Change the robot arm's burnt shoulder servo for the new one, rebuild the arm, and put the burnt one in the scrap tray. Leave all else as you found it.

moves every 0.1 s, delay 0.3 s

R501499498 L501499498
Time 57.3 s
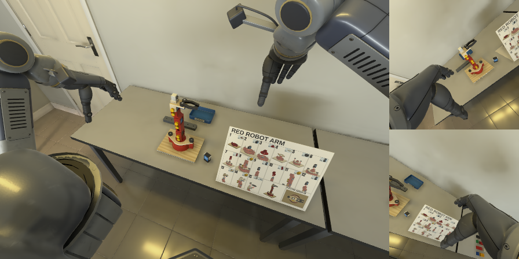C547 R546559343500600500545500589096t515488623i521606624m504606625r487607622l472604602e595534275 L430581350500600500455500411096t515512623i521394624m504394625r487393622l472396602e396592289 E527547

hold
Li501500500r500511501l500502501
Li502500500m501500500r500542494l502524507
Li502500500m502500500r502563467l506554496
R500500498 Lr503549448l507560468
Ll505537455
Ll501510466
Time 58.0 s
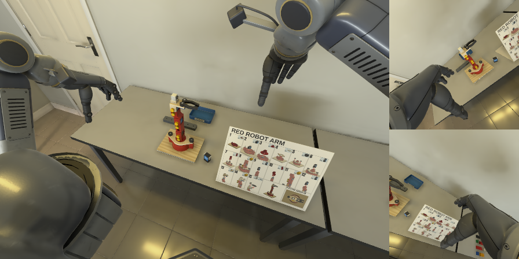C547 R546559343500600500545500589096t515488623i521606624m504606625r487607622l472604602e595534275 L430581350500600500455500411096t515512623i523395624m505394625r488439612l474425609e396592289 E527547

hold
Lr500500498l500498495
Lr500499496l501499497
Ri501500500r500489501l500498501
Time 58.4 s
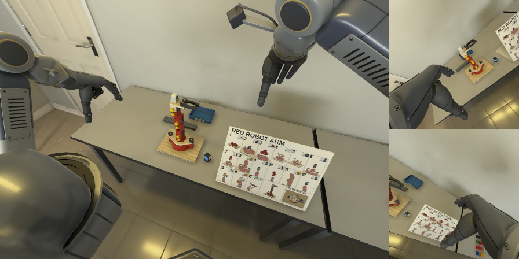C547 R546559343500600500545500589096t515488623i521606624m504606625r487607622l472604602e595534275 L430581350500600500455500411096t515512623i523394624m506394625r490460570l478462563e396592289 E527547

Ri502500500m501500500r500458494l502476507 Lr500500498l500500499
Ri502500500m502500500r502437467l506446496 Lr500500499
Rm502500500r503451448l507440468
Rr502479458l505463455
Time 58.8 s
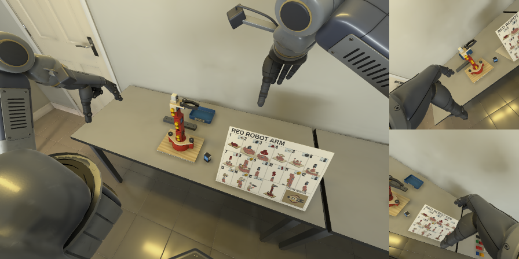C547 R546559343500600500545500589096t515488623i522605624m504606625r487588622l472597606e595534275 L430581350500600500455500411096t515512623i523394624m506394625r490460567l479461560e396592289 E527547

Rl501490466
hold
Rr500500498l500502495
Rr500500498l500501497 B500502500
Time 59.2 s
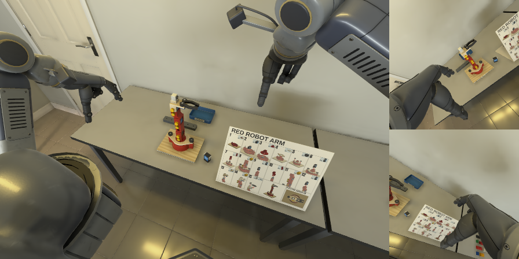C547 R546559343500600500545500589096t515488623i523606624m506606625r490540571l479538566e595534275 L430581350500600500455500411096t515512623i523394624m506394625r490460566l479461560e396592289 E527547

Rr500500498l501500498 B502506498
Rr500500498 B504511496
Rr500500498 B505517495
B506523493
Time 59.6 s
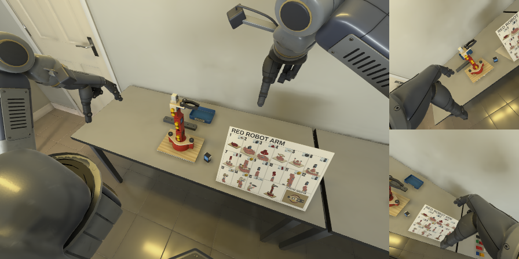C547 R546559343500600500545500589096t515488623i523606624m506606625r490539568l479539560e594534275 L430580350500600500455500411096t515512623i523394624m506394625r490460566l479461560e396592289 E527547

Rr500501499 B508529491
B510534490
B512538488
B513542487
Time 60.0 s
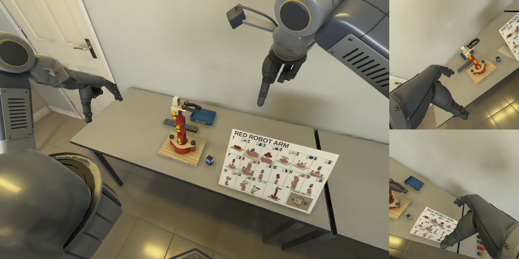C547 R546559343500600500545500589096t515488623i523606624m506606625r490540567l479539560e594534275 L430581350500600500455500411096t515512623i523394624m506394625r490460566l479461560e396592290 E527547

B514547486
B515550485
R499499499 B516553483
B516556482
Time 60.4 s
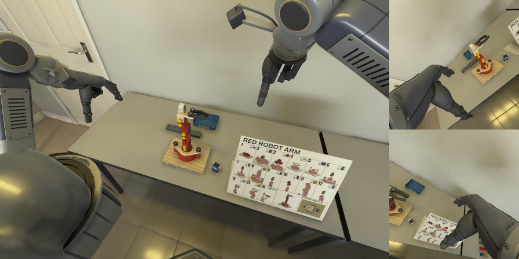C547 R546559343500600500545500589096t515488623i523606624m506606625r490540567l479539560e594534275 L430581350500600500455500411096t515512623i523394624m506394625r490460566l479461560e396592290 E527547

B517559482
B518560482
B519561481
B519562481
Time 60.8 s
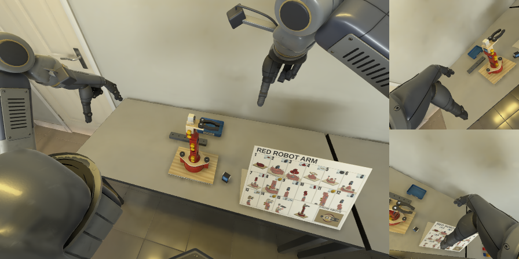C547 R546559343500600500545500589096t515488623i523606624m506606625r490540567l479539560e597534274 L430581350500600500455500411096t515512623i523394624m506394625r490460566l479461560e398592287 E527547

L501499499 B518562481
B518561481
B518560481
B518559482
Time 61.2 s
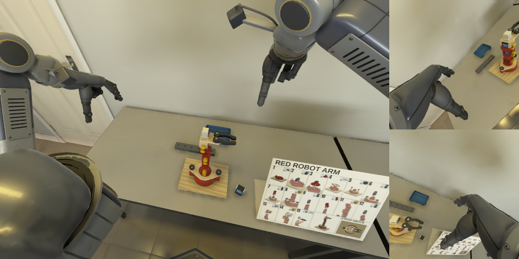C547 R546559343500600500545500589096t515488623i523606624m506606625r490540567l479539560e597534273 L430581350500600500455500411096t515512623i523394624m506394625r490460566l479461560e398592286 E527547

B517557483
B516554483
B515551484
B515548485
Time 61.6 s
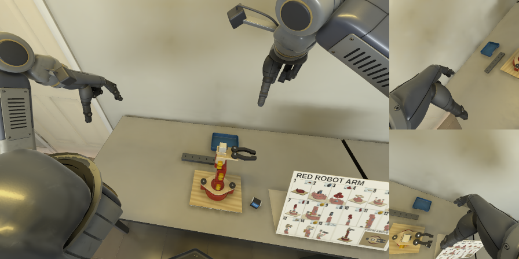C547 R546559343500600500545500589096t515488623i523606624m506606625r490540567l479539560e597534273 L430581350500600500455500411096t515512623i523394624m506394625r490460566l479461560e398592286 E527547

B513544487
B512539488
B510534489
B509530491
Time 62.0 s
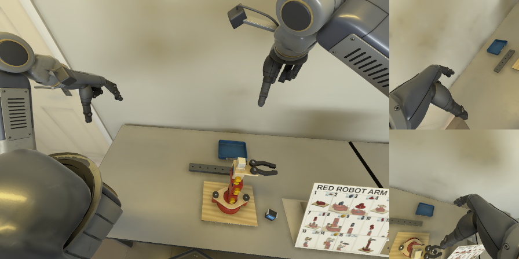C547 R546559342500600500545500589096t515488623i523606624m506606625r490540567l479539560e595534274 L430581350500600500455500411096t515512623i523394624m506394625r490460566l479461560e397592289 E527547

B507525493
B505519494
B503513496
B502507498
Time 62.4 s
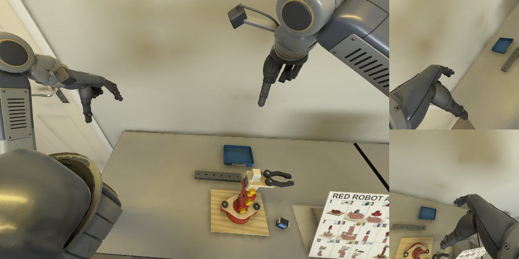C547 R547559342500600500545500589096t515488623i523606624m506606625r490540567l479539560e595534274 L430581349500600500455500411096t515512623i523394624m506394625r490460566l479461560e397592289 E527547

hold
hold
hold
hold
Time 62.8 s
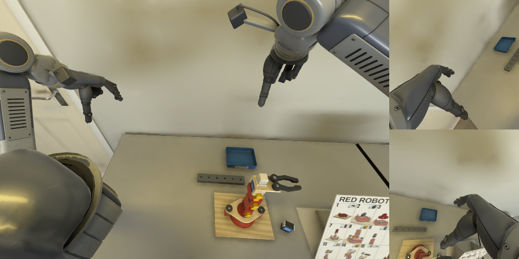C547 R547559342500600500545500589096t515488623i523606624m506606625r490540567l479539560e596534274 L430581349500600500455500411096t515512623i523394624m506394625r490460566l479461560e397592289 E527547

hold
hold
hold
hold
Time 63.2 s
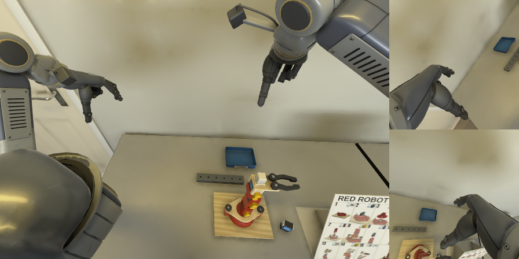C547 R546559343500600500545500589096t515488623i523606624m506606625r490540567l479539560e594534275 L430581350500600500455500411096t515512623i523394624m506394625r490460566l479461560e396592289 E527547

E499500
E486508
E460523
E431539
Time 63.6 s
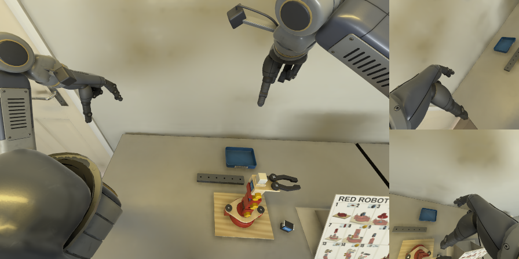C547 R546559343500600500545500589096t515488623i523606624m506606625r490540567l479539560e595534275 L430581350500600500455500411096t515512623i523394624m506394625r490460566l479461560e396592289 E527547

E415548
E420545
E445530
hold
